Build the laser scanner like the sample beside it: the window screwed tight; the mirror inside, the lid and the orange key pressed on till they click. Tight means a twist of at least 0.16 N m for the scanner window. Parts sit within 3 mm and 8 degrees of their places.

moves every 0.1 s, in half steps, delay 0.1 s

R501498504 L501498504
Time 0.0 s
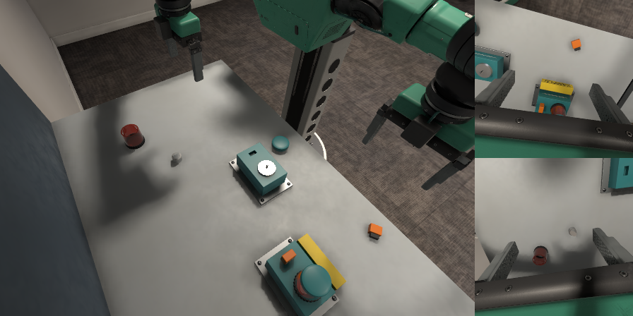C555 R466589382500600500561500420110e425562461 L569589313500600500560500420110e648573341

R498498513e495494506
R496498526e488478523 Le497498499
R491500547e476464543
R486502563e469458562
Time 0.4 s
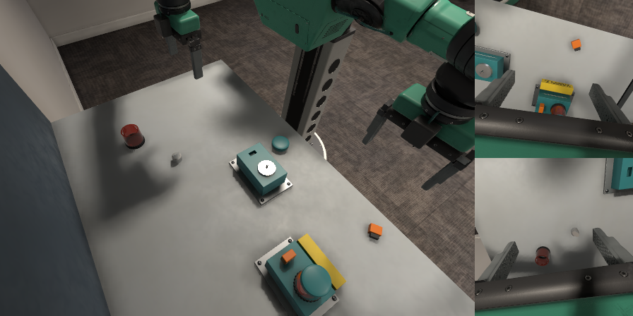C555 R466590386500600500561500420110e423559464 L569589313500600500560500420110e648573341

R484498570e469448570 L499494503
R487498573e473470567
R487494573e475492562
R485494574e477502562
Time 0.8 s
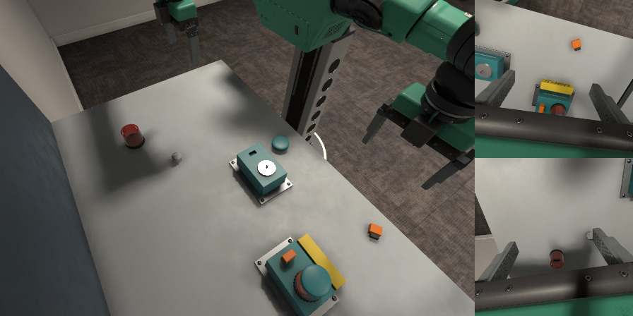C555 R462590401500600500561500420110e417551478 L569589313500600500560500420110e648573341

R484494576e479498567
R483494579e480500571
R483494581
R486496582
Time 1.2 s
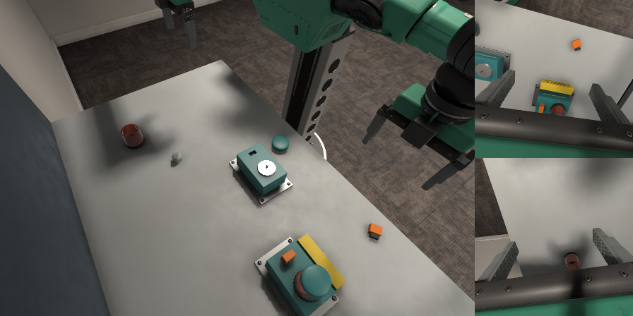C555 R458588417500600500561500420110e412550493 L569589313500600500560500420110e648574341

R485498574
R486500563
R488502550
R492502536
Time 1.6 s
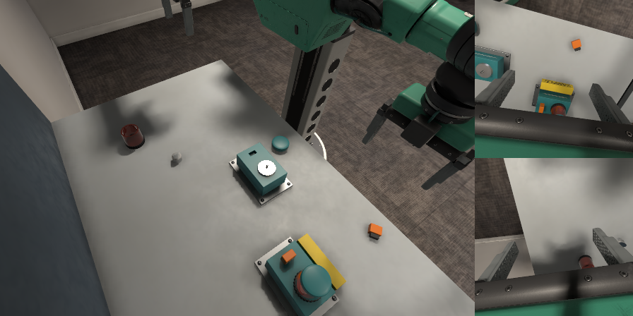C555 R455589432500600500560500420110e409552509 L569589313500600500560500420110e648574341

R496500522
hold
hold
R499500503
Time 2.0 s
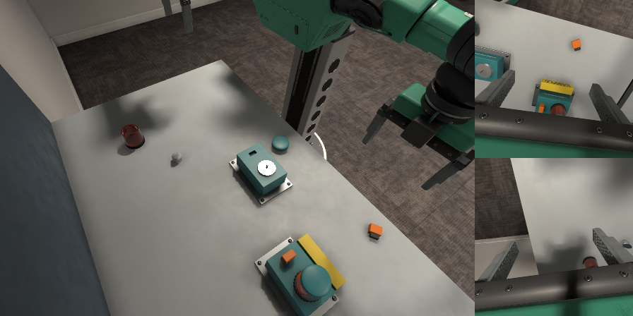C555 R454589435500600500561500420110e409553514 L569589313500600500560500420110e648573341

hold
hold
hold
L501500502
L499502503501498502500
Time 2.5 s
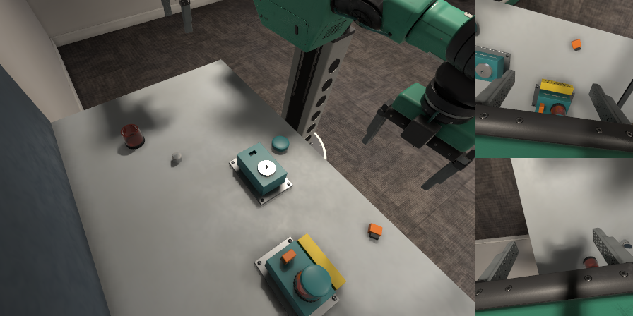C555 R454589435500600500561500420110e409553514 L569589313500600500560500420110e648573341

L497504503501496504500
L497506503504494505500
L496506501504494505500e496514499
L494508500504494507500
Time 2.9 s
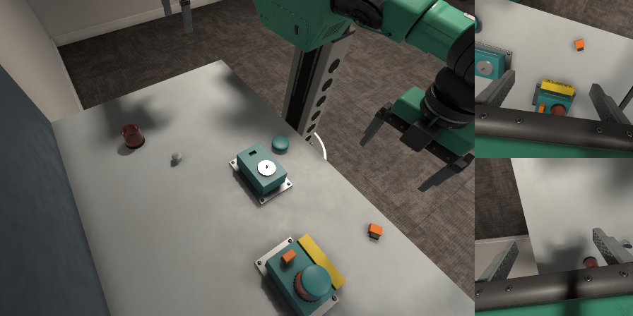C555 R454589435500600500561500420110e409553514 L568590313497600502563504423110e649574342

L490510501505492509500
L489516504507492508500e496518499
R501498504 L486516502507492508500e493524498
L482516502507490510500e491524499
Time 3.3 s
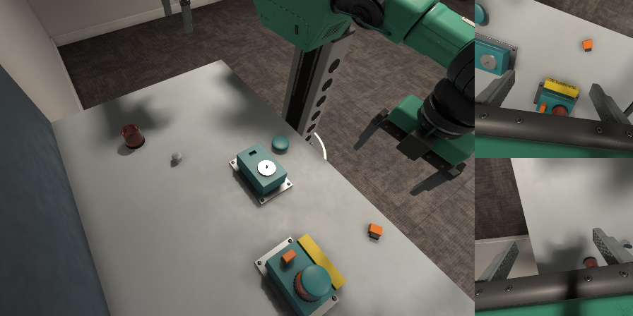C555 R454589435500600500561500420110e409553514 L566594312491599506567511426110e648579342

L478516503507490510500e491524499
L474518504508490512500e489526497
L470518505510490513500e487532498
L464520505510488513500e482530495
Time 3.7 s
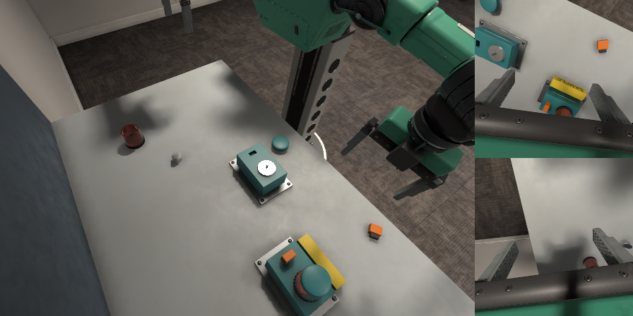C555 R454589435500600500561500420110e409553514 L561598312482598512571521433110e646585342

L458518507510490513500e479530494
L452518509512492513500e474532491
L449516510512492513500e467534489
L443514511513492515500e465530488
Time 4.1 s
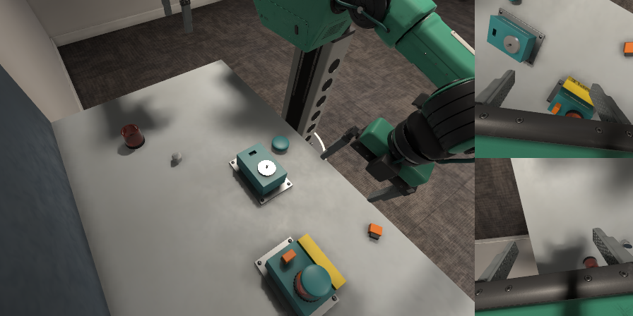C555 R454589435500600500561500420110e409553514 L551602313472594519573534441110e641592340

L436512516515492514500e462530487
L431510519514494512500e455530485
L427506521512496513500e448528483
L421500522512496513500
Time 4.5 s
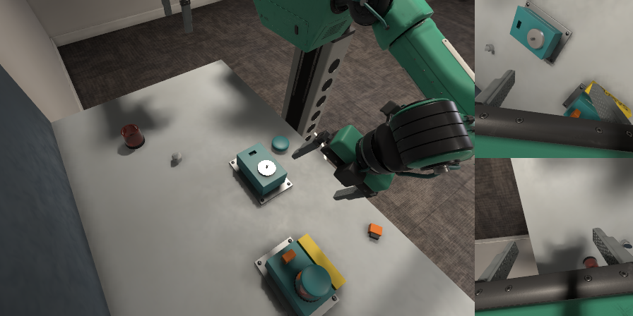C555 R454589435500600500561500420110e409553514 L536605316462588527572547449110e633598337

L416496526514496512500
L415492531514498510500e437516478
L416490532511498509500e437510478
L417492536511498503500e432506477
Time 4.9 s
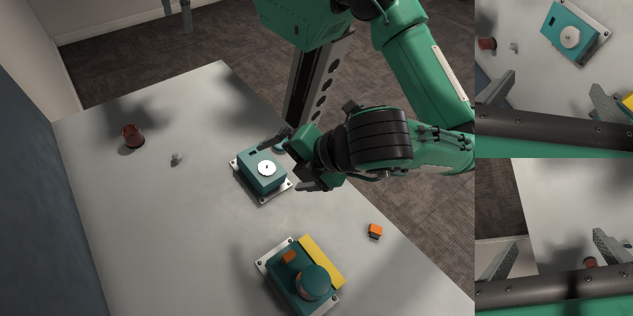C555 R454589435500600500561500420110e409553514 L518605321455582535569557455110e621603333

L419498542513496494500e424504478
L422500545513494490500e422500478
L425498548510494486500e420494479
L429496547508494485500e421488481
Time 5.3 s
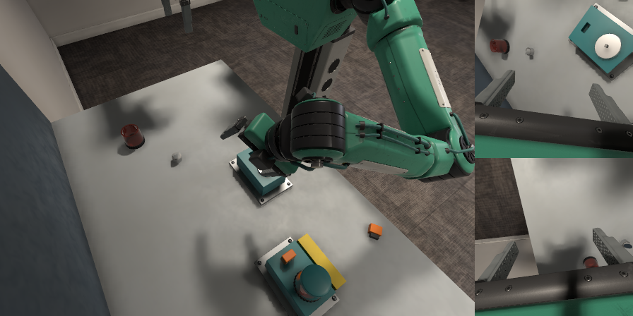C555 R454589435500600500561500420110e409553514 L500605330458581542574557463110e605603328

L431494549505494484500e421478481
L435492547501494483500e421472483
L439490546498494482500e424466484
L445488544497492482500e427462487
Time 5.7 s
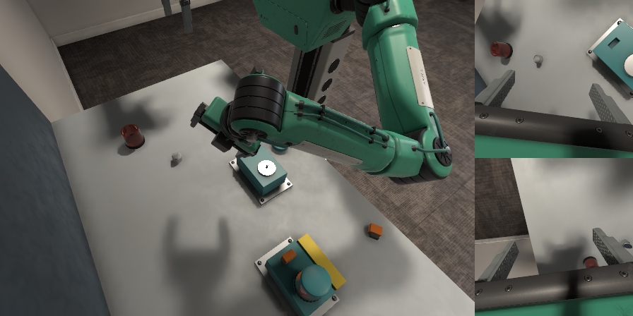C555 R454589435500600500561500420110e409553514 L485604339468585542582547468110e589599324

L450488541493492483500e432458490
L455488537491492486500e439456492
L460488533490492487500e439452494
L465488528489490485500e442452497
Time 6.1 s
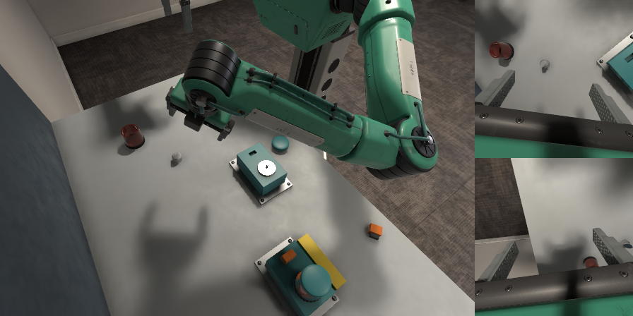C555 R454589435500600500561500420110e409553514 L474602348477590536589535471110e574589321

L472490523486488481500e443448499
L477494520484486482500e448450501
L481496514482484483500e455456504
L486494509483484484500e456452505
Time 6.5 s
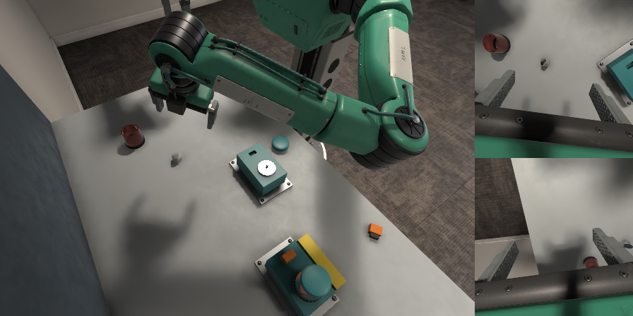C555 R454589435500600500561500420110e409553514 L467601352487596524596519477110e563578320

L489494505483486486500e464456505
L490494503484486488500e466458506
L492494502484486490500e471464507
L496492499485488492500e473472508
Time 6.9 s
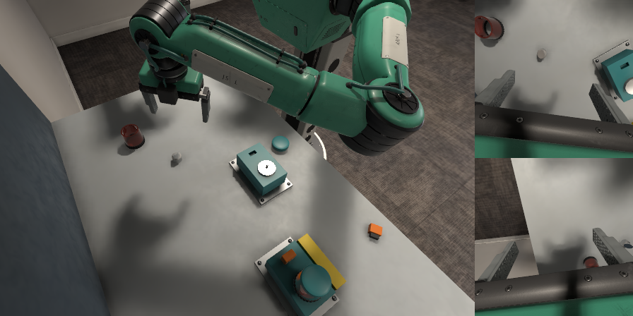C555 R454589435500600500561500420110e409553514 L465600353495599511599506487110e555568321

L496492499487490493500e479474507
R503500501 L497494499490492495500e483480505
L499494498492494496500
L500494500495496497500
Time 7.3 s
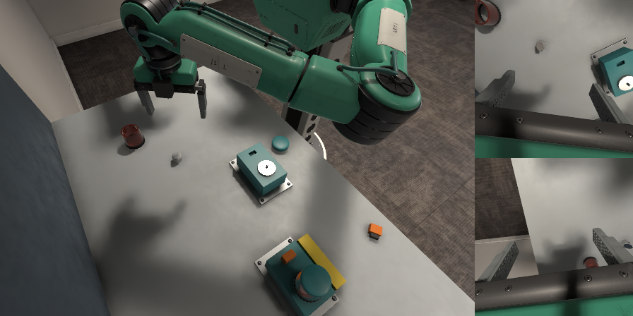C555 R454589435500600500561500420110e409553514 L464599352500600502600500494110e551562322

Re500502500 Le494490502
L503498501498500501500
hold
hold
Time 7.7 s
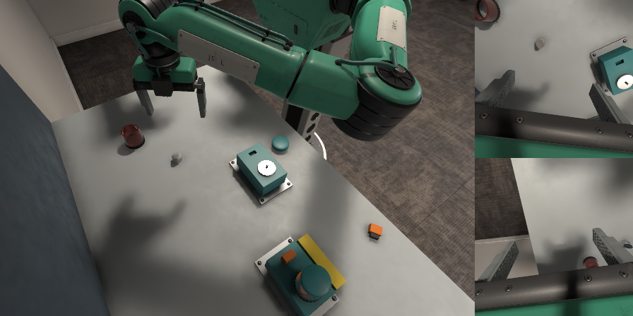C555 R454589435500600500561500420110e409552514 L463599352500600500600500495110e550560323

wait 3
L503496501
L503496503
hold
hold
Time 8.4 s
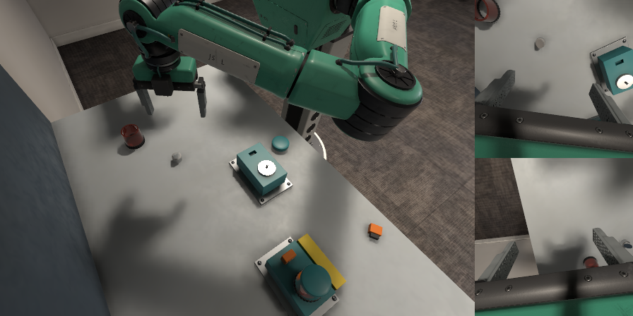C555 R454589435500600500561500420110e409552514 L464599352500600500600500495110e550560323

L497510503500500500491
L492526507500500500482
L486544509
L482556510500500500491
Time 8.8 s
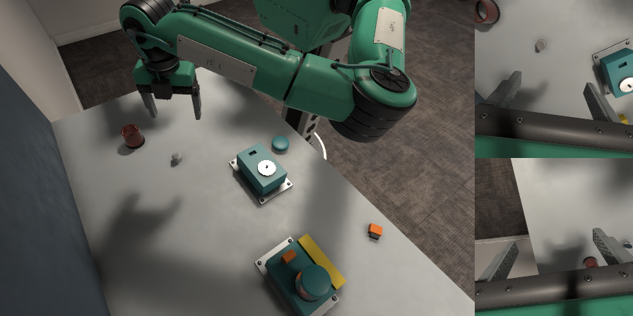C555 R454589435500600500561500420110e409552514 L462603353500600500600500495092e549562323

L478562511
L478566511500500500491
L481564512
L483564512499500503491e482526510
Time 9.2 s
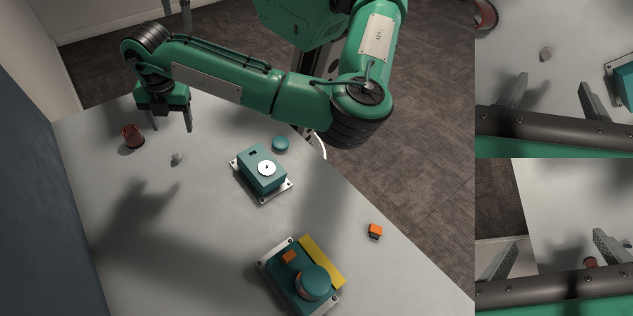C555 R454589435500600500561500420110e409552514 L457617355501600500600499495074e545568325

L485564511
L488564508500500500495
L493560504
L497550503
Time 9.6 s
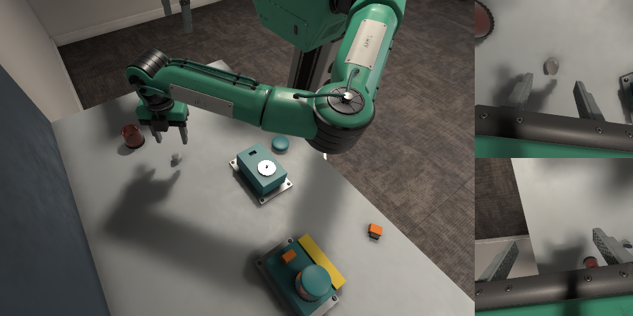C555 R454589435500600500561500420110e409552514 L454631357501600500600499495060e542575327

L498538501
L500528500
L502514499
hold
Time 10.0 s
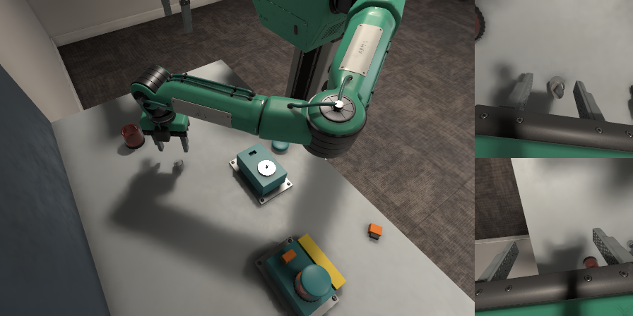C555 R454589435500600500561500420110e409552514 L453640357501600500600499495060e541580328

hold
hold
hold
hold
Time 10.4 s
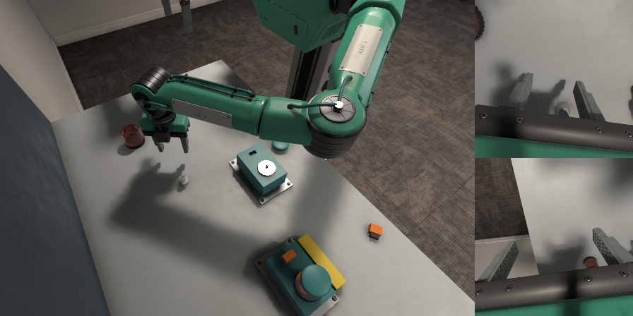C555 R454589435500600500561500420110e409552514 L453640357501600500600499495060e541580328

hold
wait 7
L505500490
L512500477
L518498465
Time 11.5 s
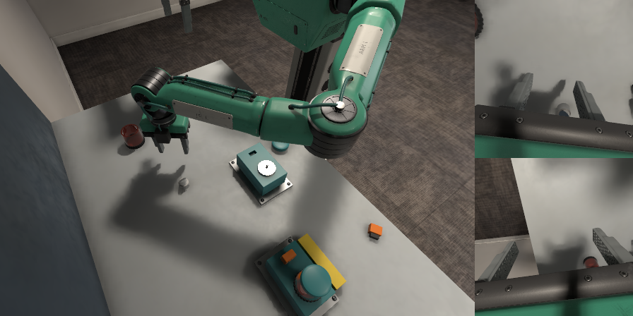C555 R454589435500600500561500420110e409552514 L454640355501600500600499495060e542580328

L520498458e526492488
L521500452
L518500450
L519504452
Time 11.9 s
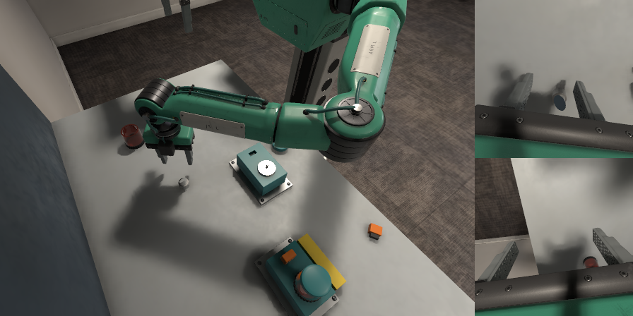C555 R454589435500600500561500420110e409552514 L458640345500600500600500495060e548579325

L518508457
L514518464
L511526474
L505532484
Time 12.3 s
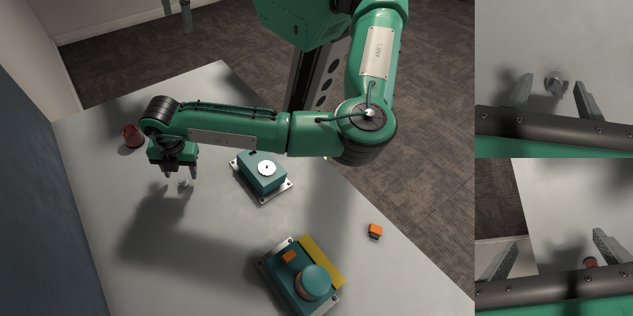C555 R454589435500600500561500420110e409552514 L461643336500600500600500495060e552580323

L504534492
L502528499
L503518503
L503508503
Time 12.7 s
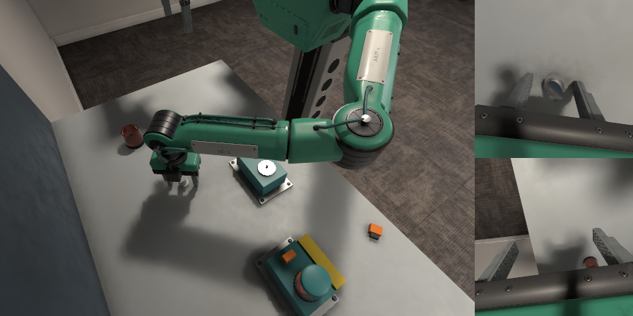C555 R454589435500600500561500420110e409552514 L461650334501600500600499495060e553583324

hold
hold
L501498502501500502460
L501498502501500502460
L503498501500500500460
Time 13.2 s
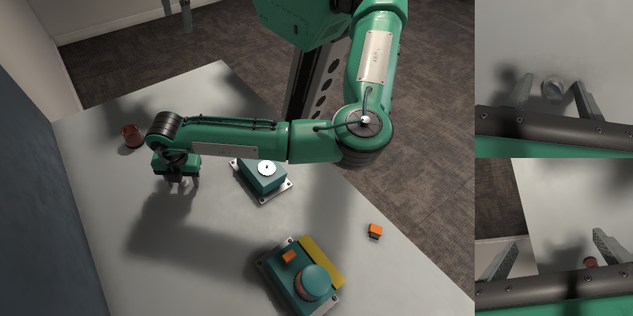C555 R454589435500600500561500420110e409552514 L461651335500600500600500495053e553584324

L503498501500500500469
hold
hold
L500482500e494490500
L500466500498502501500e493480498
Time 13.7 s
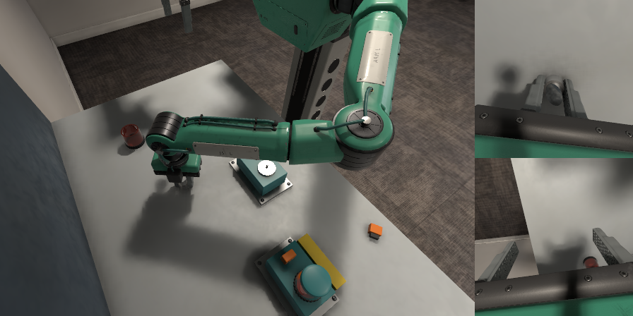C555 R454589435500600500561500420110e409552514 L461651335500600501600500495027e554584324

L505454503498504501500
L512450505500506500500
L520450502500514500500
L525458501499522498500
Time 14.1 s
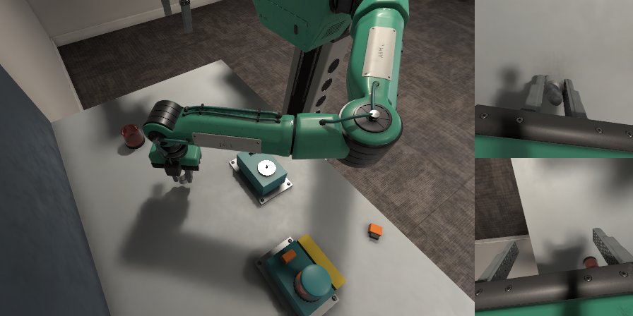C555 R454589435500600500561500420110e409552514 L462642335499600500600501492027e555579323

L529464499500528500500
L532470503502530499500
L539476503502530499500
L540478502500530500500
